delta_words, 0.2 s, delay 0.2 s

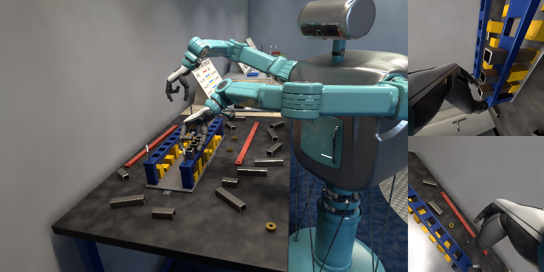R -134 280 1090, 0 100 0, -100 0 8, 28, tips 15 17 124, 15 77 125, 6 43 74. L -75 367 775, -21 74 -64, 95 0 -32, 28, tips 15 -17 124, 15 -77 126, 6 -44 73. Base. Camera 502, -3 39 92, 100 8 0

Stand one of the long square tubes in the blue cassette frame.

R right 46 down 8 near 30 cw 10 open 1t500499500i500500500m500500500 L right 19 up 83 near 27 tipaway 7 ccw 11 tipright 2 close 1t500501500i500500500m500500500
